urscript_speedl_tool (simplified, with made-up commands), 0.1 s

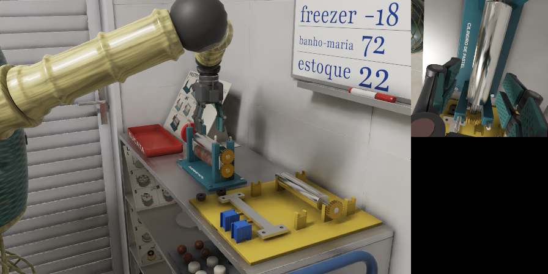R 7 373 1285, 0 100 -1, 94 0 34, 62. Base. Camera 546, -1 30 95, 100 2 0

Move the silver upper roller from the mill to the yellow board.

speedl(in_tool([0.078, 0.010, 0.028, -0.01, 0.00, -0.29]), a=5)
rq_move(114)
set_base([0.000, 0.000, 0.00])
